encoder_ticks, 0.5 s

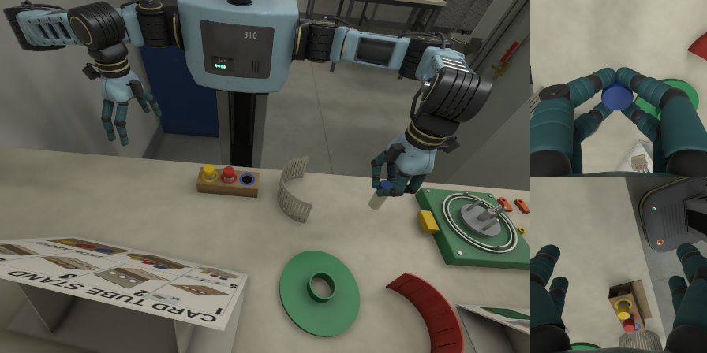R joints 87 70 -69 133 -78 104 83, 344 -231 169, 0 0 -100, -95 32 0, 110, tips 18 -63 131, 19 63 131, -19 63 131, -19 -63 131. L joints 105 63 -93 88 -84 100 39, 500 365 180, 0 0 -100, 97 23 0, 0, tips 19 5 130, 19 -10 130, -19 -12 130, -19 9 130. Torso joints 667. Base. Camera 842 79 574, -66 4 -75, -3 100 8
3041,2844,1265,3559,1164,3232,2989,110,18,-63,131,19,63,131,-19,63,131,-19,-63,131,3246,2763,985,3049,1095,3189,2491,0,19,5,130,19,-10,130,-19,-12,130,-19,9,130,667,0,0,2048

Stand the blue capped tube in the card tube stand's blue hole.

3037,2847,1262,3562,1158,3227,2988,110,18,-63,131,19,64,131,-19,63,131,-19,-63,131,3246,2704,1012,3239,1150,3176,2683,0,19,0,127,19,-2,127,-19,-2,126,-19,-2,126,670,0,0,2048
